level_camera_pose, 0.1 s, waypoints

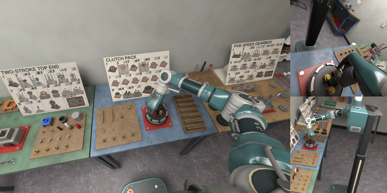R 55 628 359, 1 100 1, -67 1 -74, 9, tips 15 30 124, 16 64 125, 7 44 74, -10 40 66, -21 39 60. Base. Head -11 53. Camera 1527, 0 80 60, 100 0 0
R514657340501600501433501426009t500500500i500500500m500500500r500500500l500500500 B500500500 E500500

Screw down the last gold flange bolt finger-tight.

R514657340500600501445501417009t500501500i501499500m500500499r500500499 E497498
